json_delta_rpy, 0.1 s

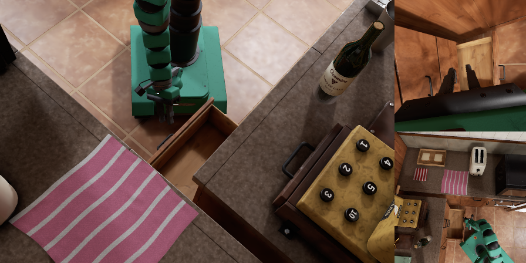R 553 -107 613, 61 12 -78, -52 -69 -51, 27. Camera 1171 -200 1874, -41 14 -90, 8 99 12

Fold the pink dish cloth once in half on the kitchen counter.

{"arm": {"position": {"x": 15.1, "y": -0.9, "z": 19.3}, "rotation": {"roll": -1.4, "pitch": 0.4, "yaw": 0.4}}}
